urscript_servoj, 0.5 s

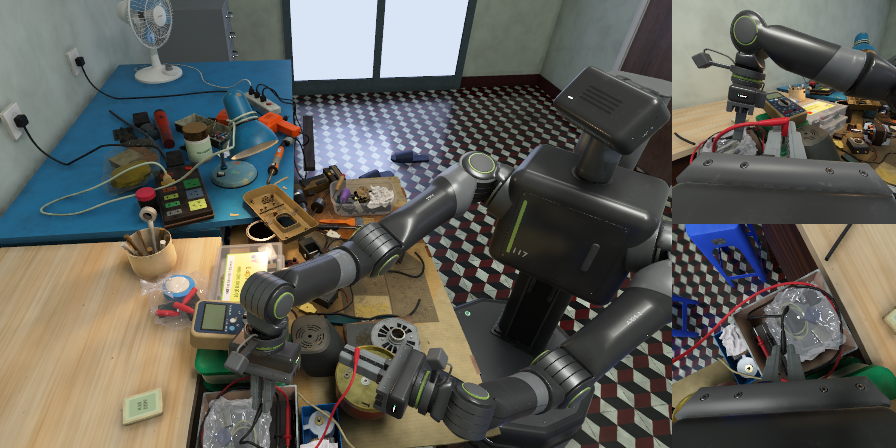R joints 80 23 31 25 -94 -22, 786 -281 788, 31 13 -94, 38 -93 0, 8. L joints 59 -13 63 71 -62 114, 654 -197 850, 17 -98 -2, -97 -17 -15, 7. Torso joints 407. Camera 1006 46 1496, -61 -47 -64, -62 78 1
servoj([1.3965, 0.3975, 0.5451, 0.4344, -1.6465, -0.3888]) # right
rq_move(237) # right
servoj([1.0219, -0.2326, 1.0982, 1.2404, -1.0821, 1.9938]) # left
rq_move(239) # left
set_torso([0.407])

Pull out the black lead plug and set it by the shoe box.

servoj([1.3756, 0.3936, 0.5613, 0.4349, -1.6425, -0.3866]) # right
rq_move(255) # right
rq_move(255) # left
